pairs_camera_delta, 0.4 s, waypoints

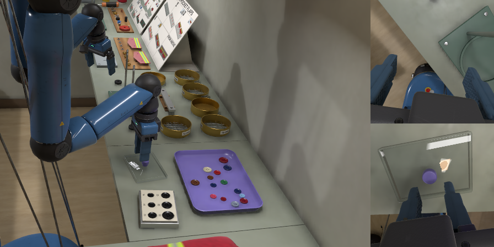R -131 90 1442, -12 86 49, 41 50 -77, 34. L -318 -215 1804, 2 74 67, 84 36 -41, 94. Base. Camera 870, 12 -86 -50

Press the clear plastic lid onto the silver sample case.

R: position x=+10 y=+15 z=+16 rotation rx=+0.0 ry=+0.5 rz=+0.3 | L: position x=+0 y=+0 z=+0 | base forward=+0 left=+0 turn_left=+0.0
